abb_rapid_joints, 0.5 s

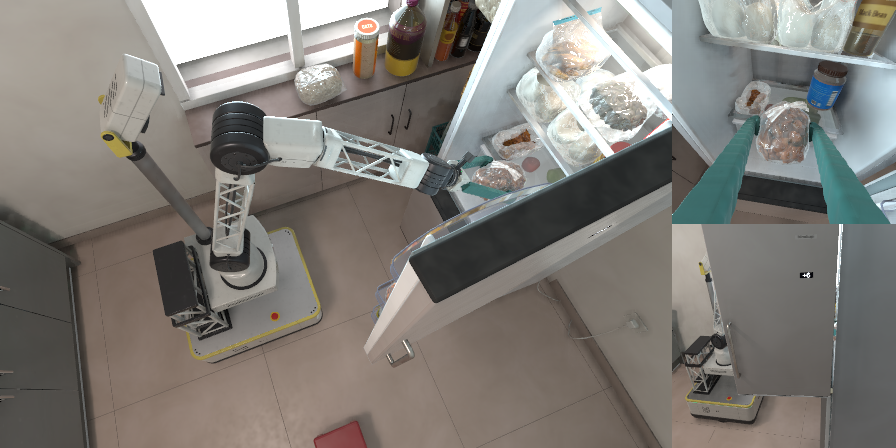R joints 17 12 107 58 18 112, 1026 -181 1028, 80 3 -60, 4 -100 1, 126. Torso joints 180. Camera 269 -629 2206, 14 38 -92, 94 -35 -1
MoveAbsJ [16.8,12.3,106.6,57.6,17.9,111.6], vmax, fine, tool0;
g_MoveTo 126.0;
Set_torso [180.0];

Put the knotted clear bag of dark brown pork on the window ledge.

MoveAbsJ [18.3,9.5,109.4,57.8,20.2,110.1], vmax, fine, tool0;
g_MoveTo 114.6;
